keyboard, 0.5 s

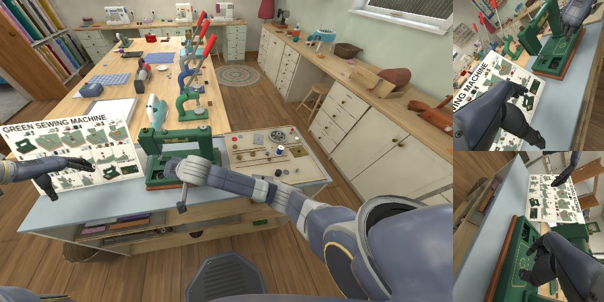R -172 520 314, 9 89 44, -98 0 21, 18, tips 15 23 125, 15 70 126, 6 44 74, -10 40 66, -21 39 59. L -507 450 243, 0 100 0, -45 0 -89, 96, tips 15 12 123, 21 -106 124, 4 -106 125, -13 -107 122, -28 -104 102. Base. Head -11 50. Camera 625, 0 76 64, 100 0 0

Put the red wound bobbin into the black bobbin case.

R> d105 r4 w15
